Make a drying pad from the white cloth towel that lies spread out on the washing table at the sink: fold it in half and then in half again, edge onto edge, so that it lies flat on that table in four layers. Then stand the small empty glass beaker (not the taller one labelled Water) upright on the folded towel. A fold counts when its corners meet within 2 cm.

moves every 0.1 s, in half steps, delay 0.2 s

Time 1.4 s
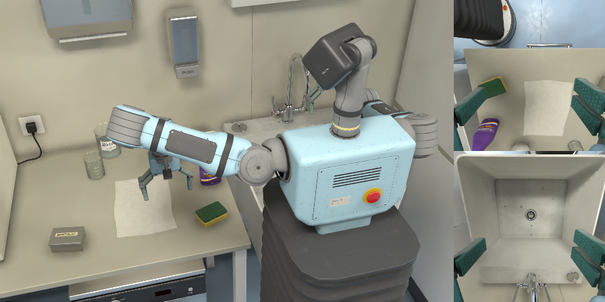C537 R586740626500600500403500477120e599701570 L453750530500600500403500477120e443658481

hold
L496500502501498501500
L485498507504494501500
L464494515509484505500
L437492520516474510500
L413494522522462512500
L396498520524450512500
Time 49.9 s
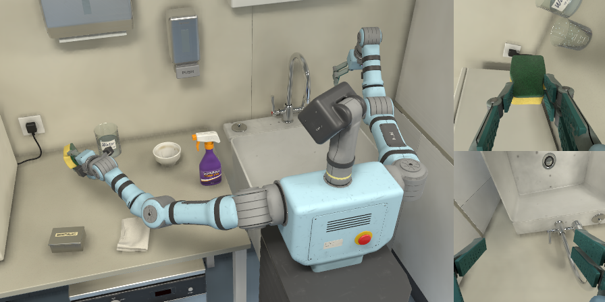C537 R611721644498590543400500497120e613710574 L367756584433534566536592489045e452743509

R501500499 L500420550504490531500
L510428548503496525500
L517438543502498521500
L515454534502500516500
L512470522502502510500
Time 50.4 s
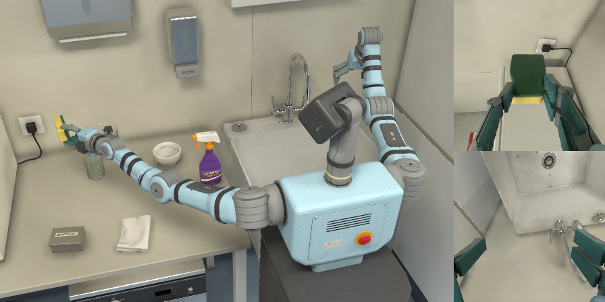C537 R611722644498590543400500497120e613710574 L366737596421513560513599496045e456732522

L506486511500502506500
hold
hold
hold
E500498
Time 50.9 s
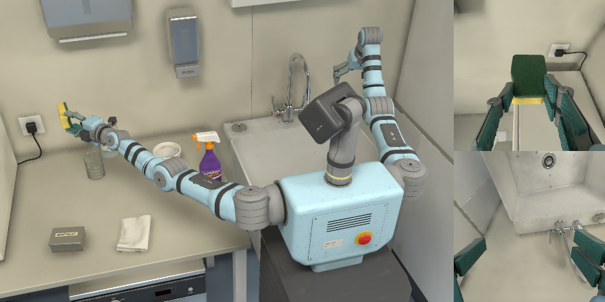C537 R611722644498590543400500497120e613710574 L368731600421508561506600496045e458728524

E501482
E503456
E505432
E506426
E504444
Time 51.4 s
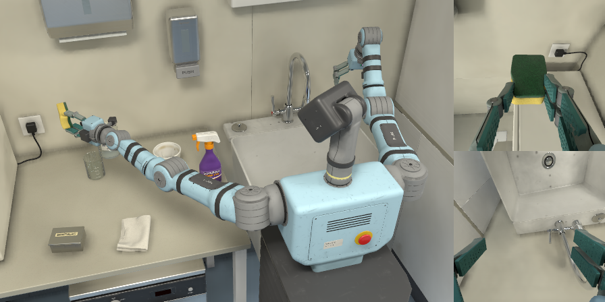C537 R611722644498590543400500497120e613710574 L368731600421508561506600496045e458728524

hold
hold
hold
hold
hold
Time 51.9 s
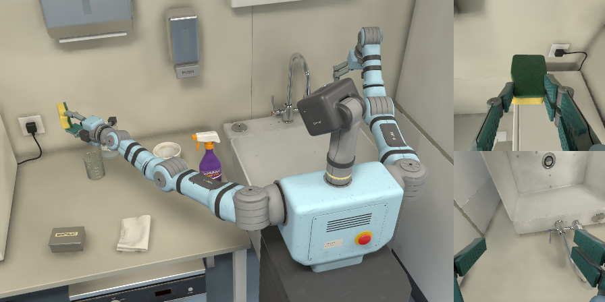C537 R611722644498590543400500497120e613710574 L368731600421508561506600496045e458728524

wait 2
R500504500e500506500 L501502499e500508500
R500512500e500516500 L501512499e500518500
R500524500e500528500 L500524500e500526500
R500538500e500538500 L500538500e501536501
R500546500e501550501 L500546500e501538501
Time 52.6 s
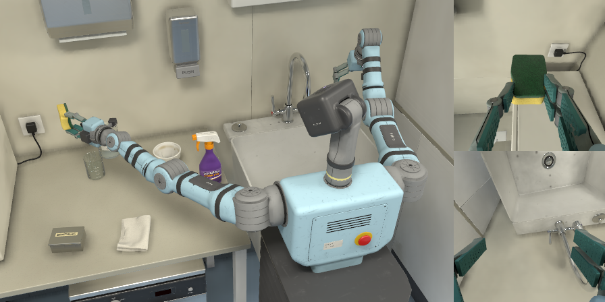C537 R611724644498590543400500497120e613713575 L368734600421508561506600496045e458731524

R500540500e501544501 L501540501e500534503
R503532500e500534500 L500532500e501530501
R501534499e500534500 L500532500e500534500
R501540499e500542500 L500540500e500540500
R500542500e500544500 L500544500e500544500
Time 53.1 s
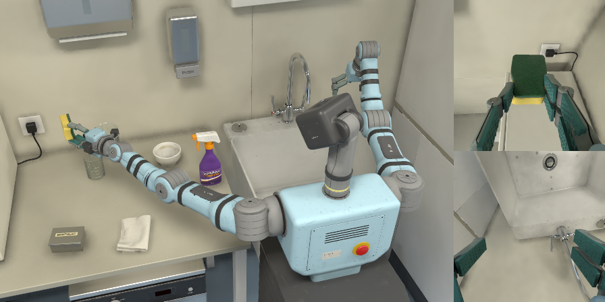C537 R611735644498590543400500497120e613724575 L368745600421508561506600496045e458741524

R500542500e500544500 L500542500e500544500
R500540500e500544500 L500540500e500542500
R500540500e500542500 L500540500e500540500
R501540499e500542500 L501540499e500542500
R501536499e500540500 L501536499e500538500
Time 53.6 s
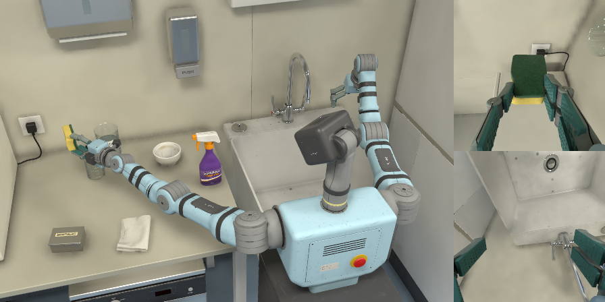C537 R611747644498590543400500497120e613736575 L368757600421508561506600496045e458753524

R500530500e500532500 L500530500e500530500
R500534500e500536500 L500534500e500534500
R500538500e500540500 L500538500e500540500
R500540500e500542500 L500540500e500542500
R500540500e500542500 L500540500e500542500
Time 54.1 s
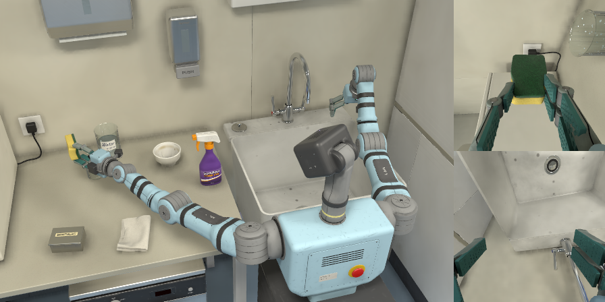C537 R611757644498590543400500497120e613746575 L368766600421508561506600496045e458763524

R500532500e499534499 L500532500e500540500
R501522499e499524499 L501522499e499536501
R501510499 L500508497e501520501
hold
hold
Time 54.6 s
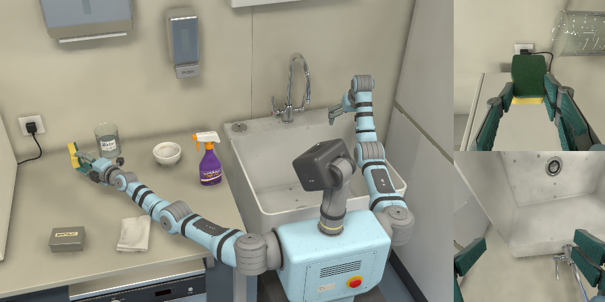C537 R611764644498590543400500497120e613753574 L368774600421508560506600496045e458772524

hold
L500502500
hold
R500510500e500512500 L500508500e500508500
R500524500e500528500 L500524500e500526500
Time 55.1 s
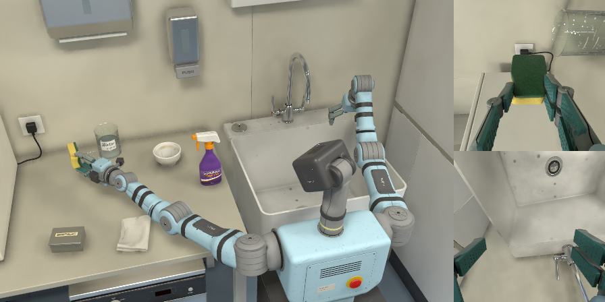C537 R611764644498590543400500497120e613753574 L368774600421508561506600496045e458771524

R500542500e500544500 L501542501e500542500
R500552500e500554500 L501552501e501548501
R500554500e501558501 L500554500e500544500
R500544500e500548500 L500544500e500540500
R501536499e500536500 L501536499e500542503
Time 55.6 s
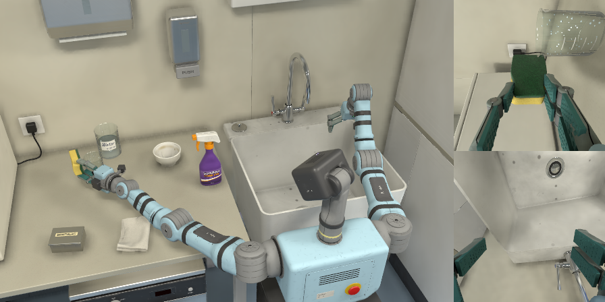C537 R611775644498590543400500497120e613764575 L368785600421508561506600496045e458781524

R501524499e499526499 L501526499e499538501
R500510500 Le499520501
hold
hold
hold
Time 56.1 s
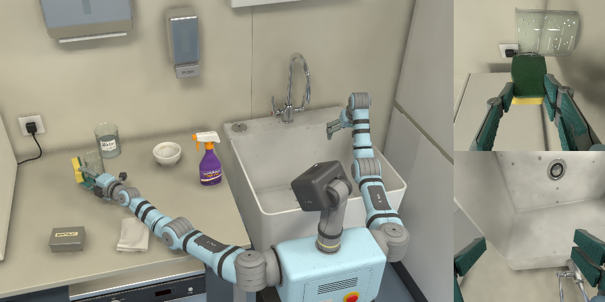C537 R611781644498590543400500497120e613769574 L368790600421508560506600496045e458788524

hold
L501502501
L503504503500502497500
L506504508499506496500
L507502510499508496500
L511500511500506497500
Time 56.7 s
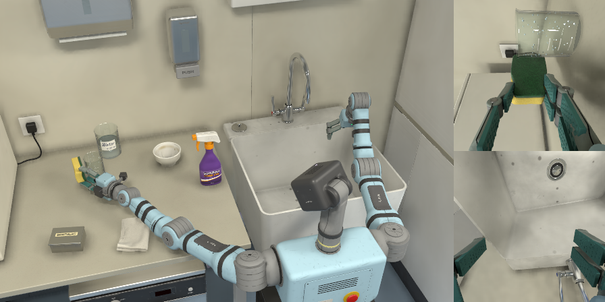C537 R611781644498590543400500497120e613769574 L368791600421509561508600496045e458787524

L513502513499506499500
L513500516497506500500
L513498516497508500500
L514498514499510499500
L516498513499512499500
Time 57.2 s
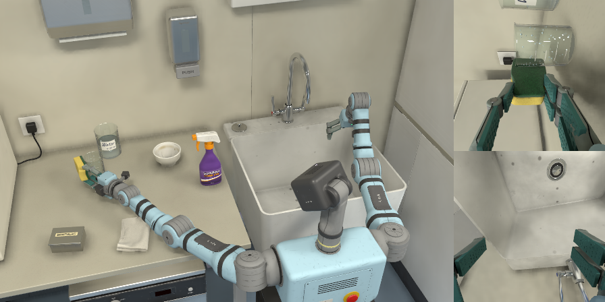C537 R611781644498590543400500497120e613769574 L371791604425511566509599493045e458786525

L516498513497514500500
L513498510497512500500
L510496507499510499500
L507498504
L504498501500504500500
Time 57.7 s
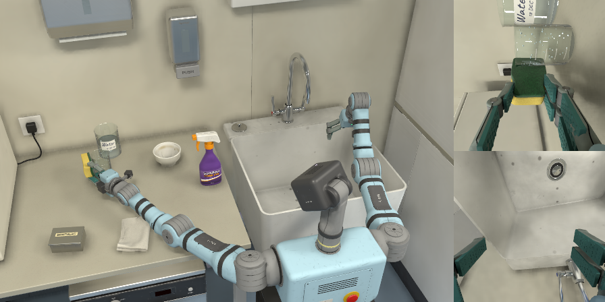C537 R611781644498590543400500497120e613769574 L375791607433513573509599491045e458786525

L501500501
hold
hold
L501498499500504500500
L501496496499508499500
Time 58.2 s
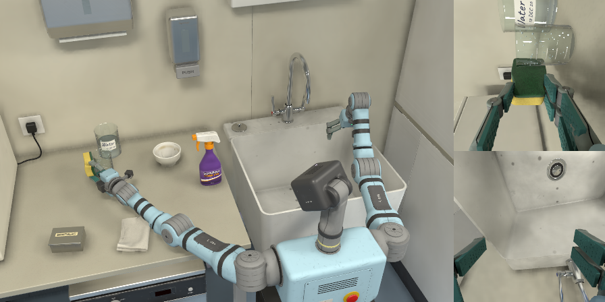C537 R611781644498590543400500497120e613769574 L375790608434513574509599490045e457785525

L506496494499514499500
L510496499500518497500
L513496501500518500500
L517496506500516500500
L520498508499514499500
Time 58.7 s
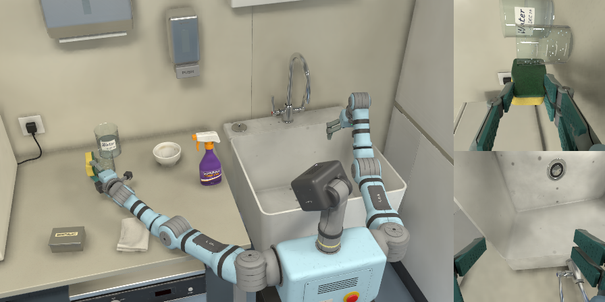C537 R611781644498590543400500497120e613769574 L376790607443514581509599489045e455785522

L520498508499514499500
L518498507499514501500
L517498506499512501500
L516498504500510500500
L511498503
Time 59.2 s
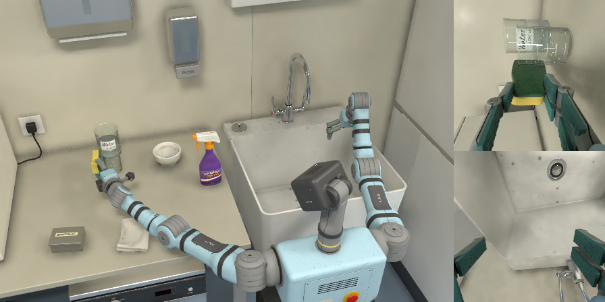C537 R611781644498590543400500497120e613769574 L381789610453515587507599487045e455784521

L506500500500504500500
hold
hold
hold
L496500499500496500490
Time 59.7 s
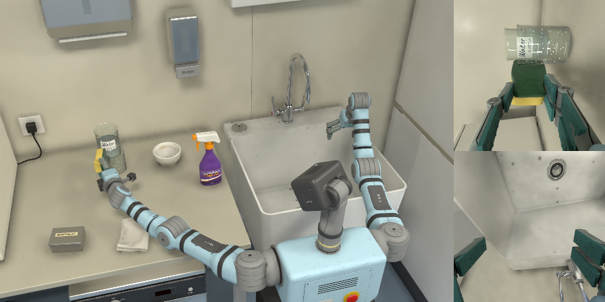C537 R611781644498590543400500497120e613769574 L383789610457515589507599486045e454784521

L492500497501494499490
L492500503501490499490
L494500508500486500500
L501498518500482500500
L510498524500484500500
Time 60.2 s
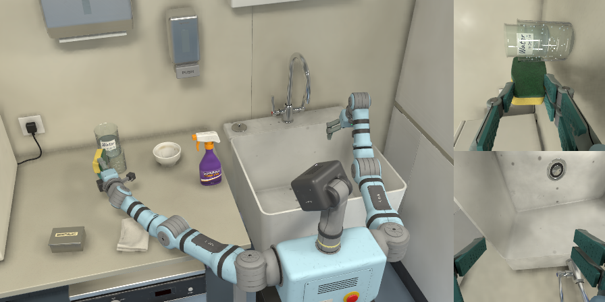C537 R611781644498590543400500497120e613770574 L381789610452515587508599487045e456784522

L513498521
L513498516500500500500
L514500503500512500500
L516500493500522500500
L514500486500528500500
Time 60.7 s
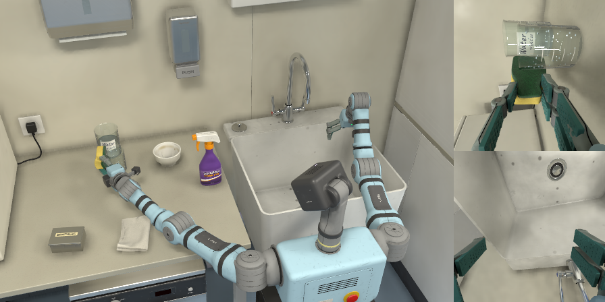C537 R611781644498590543400500497120e613769574 L384789615447515583509599488036e458785525

L514498483500528500500
L514496480501524501500
L514498480500522500500
L516500484500520500500
L518498490501518499500
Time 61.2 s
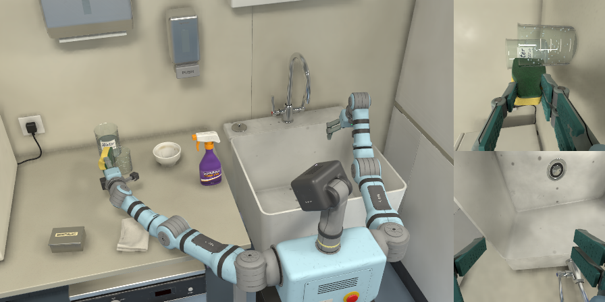C537 R611781644498590543400500497120e613769574 L387789611466515593506599486036e454785520

L516498493500514500500
L513498499
L508500500500504500500
hold
hold
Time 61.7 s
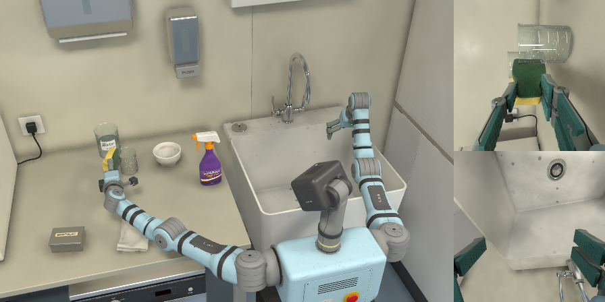C537 R611781644498590543400500497120e613770574 L391789610476515596504599485036e453785518

L494498497
L492498497501496501500e499498501
L492498500501492501500
L493500507499492501500
L499498516500492500500
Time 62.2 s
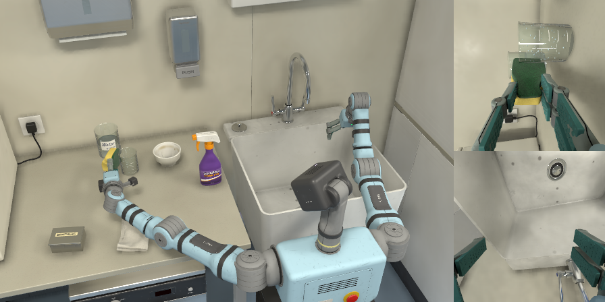C537 R611781644498590543400500497120e613770574 L390789609475515596504599486036e453785519

L507498524500492500500
L511500525500492500500
L511500523
L513498513500502500500
L516498501500508500500
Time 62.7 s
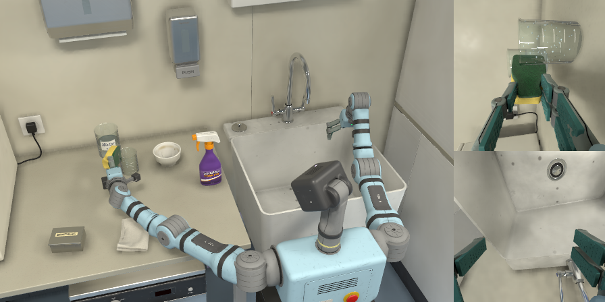C537 R611781644498590543400500497120e613770574 L391789614469515594505599486036e455783522

L513502490500512500500
L510500482500516500500
L508500477500518500500
L510498476500516500500
L510498479500514500500
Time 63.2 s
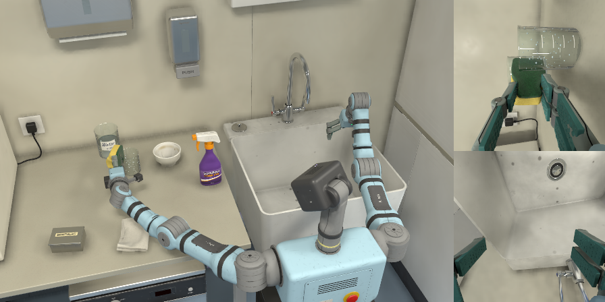C537 R611781644498590543400500497120e613769574 L394789613477515596504599485036e454784520

L508500477500514500500
L508498477500514500500
L508498480500512500500
L506498486500508500500
L503500489
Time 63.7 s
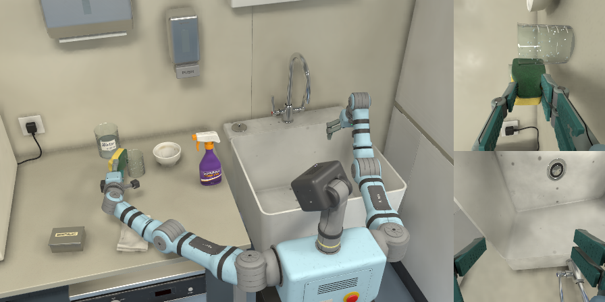C537 R611781644498590543400500497120e613769574 L396789607489515598502599485036e451784516

L493500493500500500500
L486500497500494500500
L487498499500492500500
L487500499500494500500
L493500499500496500500
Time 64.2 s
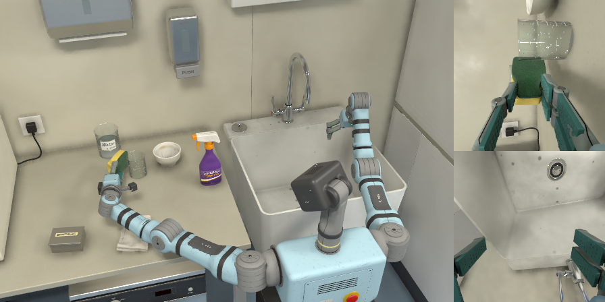C537 R611781644498590543400500497120e613769574 L394789606489515598502599485036e451784516

hold
L500500500
hold
hold
R501492499e500494500 L500492500e500490500
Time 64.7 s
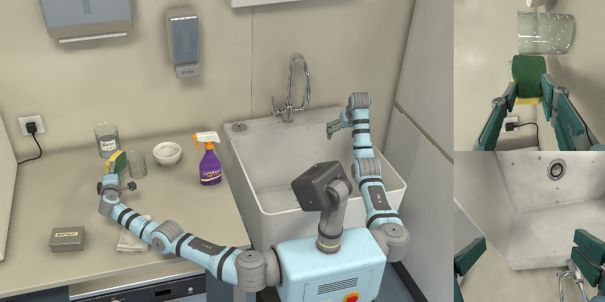C537 R611781644498590543400500497120e613769574 L393789605487515598502599485036e451784516

R501478499e500482500 L500478500e500476500
R500462500e500466500 L501462499e500462500
R500452500e500454500 L500452497e500454500
R500444500e499444499 L499442499e500448500
R500446500e499446499 L500446500e500452500
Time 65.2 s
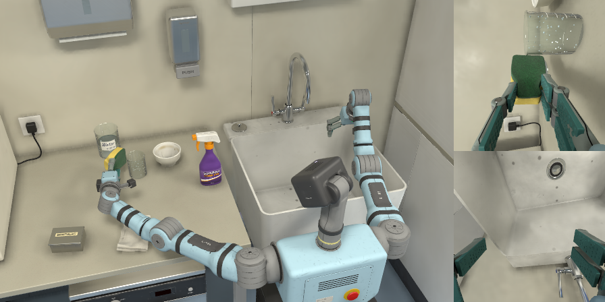C537 R611775644498590543400500497120e613762574 L393783605487515598502599485036e451776516

R500452500e500454500 L501452501e500456500
R500454500e500456500 L500454500e500456500
R500456500e500460500 L500456500e500456500
R501456499e500460500 L501456499e500456500
R501456499e500460500 L501456499e500456500
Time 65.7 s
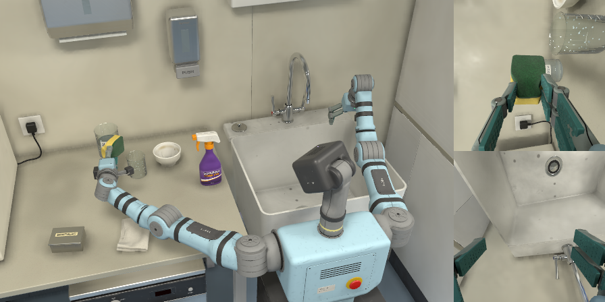C537 R611761644498590543400500497120e613748574 L393769605487515598502599485036e451764516

R500458500e500460500 L500456500e500456500
R500466500e500466500 L500464500e500460500
R500476500e501480501 L500476500e500470500
hold
hold
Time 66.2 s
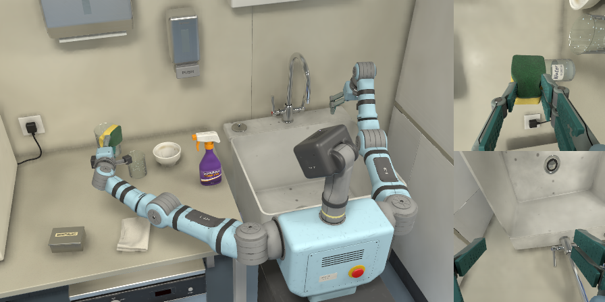C537 R611751644498590543400500497120e613739574 L393759605487515598502599485036e451753516

hold
hold
hold
L497500486501500496500
L496504470501502490500
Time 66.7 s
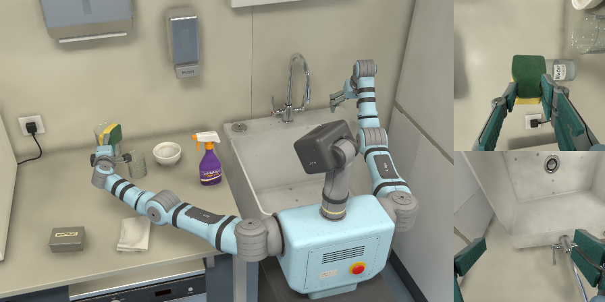C537 R611750644498590543400500497120e613739574 L393758605487515598502599485036e451753516

L497506449501504482500
L500508432500506475500
L517510424496512470500
L534510424491516469500
L551512432487520470500
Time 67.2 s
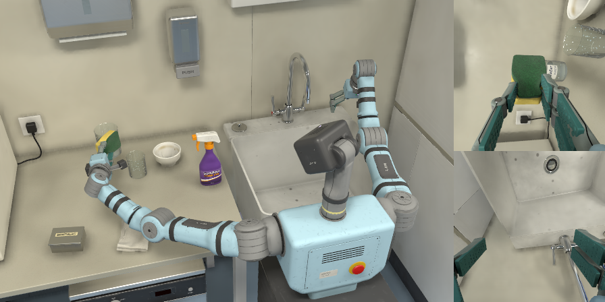C537 R611750644498590543400500497120e613739574 L393760591493518598520597484036e446763502

L564514442484522473500
L573518452480524475500
L578520459477524475500
L581526465476522476500
L581530473477520475500
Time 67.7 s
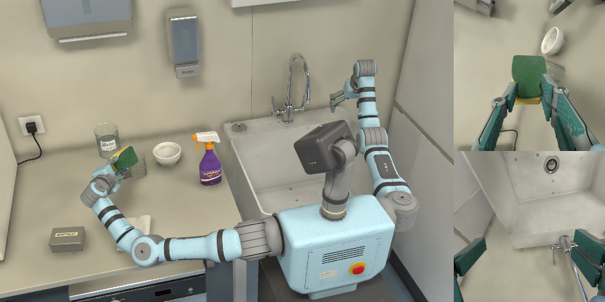C537 R611750644498590543400500497120e613739574 L409765577515533593539585464036e442765484

L582534480477518472500
L582536486477518472500
L583538484476516470500
L582538483476514470500
L581536479476514470500
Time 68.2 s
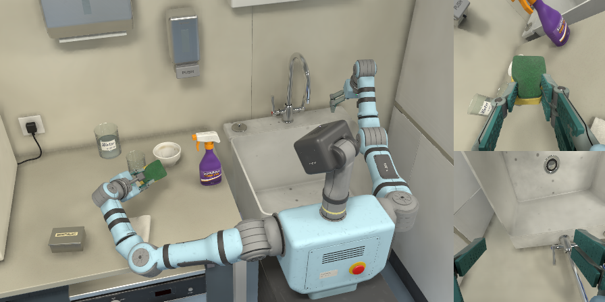C537 R611750644498590543400500497120e613739574 L431774572537544582551564442036e442766477

L581536476476514470500
L579536472475512472500
L576534469473512473500
L574530466472512475500
L573530463472512475500
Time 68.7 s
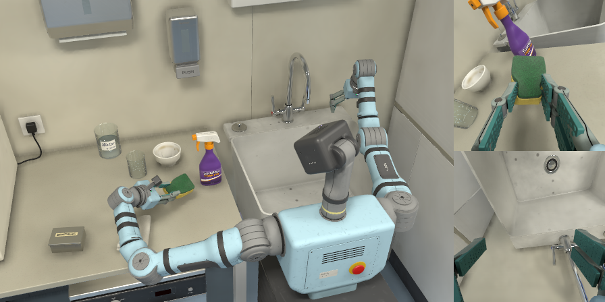C537 R611750644498590543400500497120e613739574 L451783566556549567557536426036e442768473

L571528463473510476500
L565528463475510477500
L552530470479508484500
L542532480484506487500
L530532490492504492500
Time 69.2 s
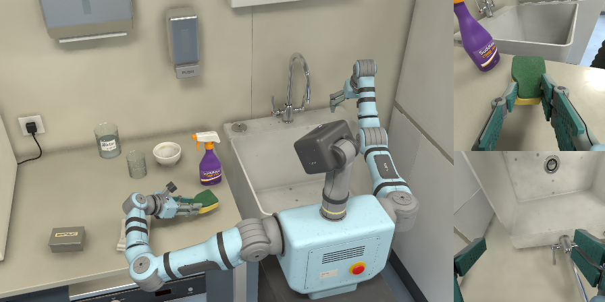C537 R611750644498590543400500497120e613739574 L469792557570551551556506417036e443770470

L517532497
L508528500
L506524500
L503516500
L500508500
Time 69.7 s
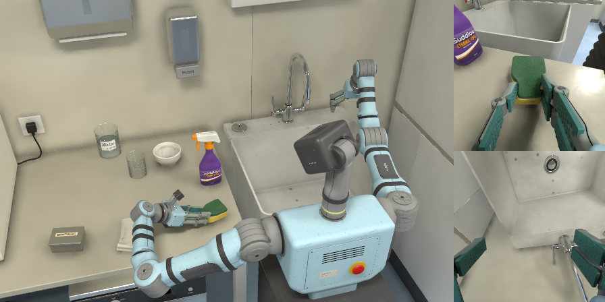C537 R611750644498590543400500497120e613739574 L474800556573550548554501416036e446777471

L500504500
hold
hold
L500502500499500501540
L500502500499500501540
L500500500500502500540
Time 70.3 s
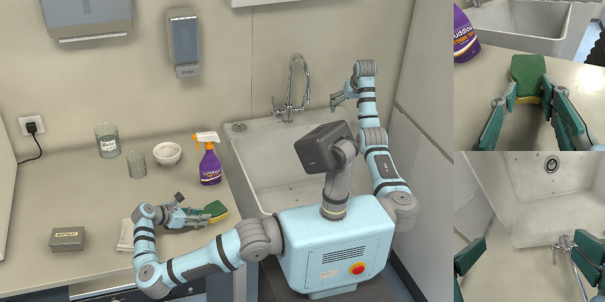C537 R611750644498590543400500497120e613739574 L474801556573550548554501416036e446778471

L501500499500502500540
L501500499500500500528
hold
hold
hold
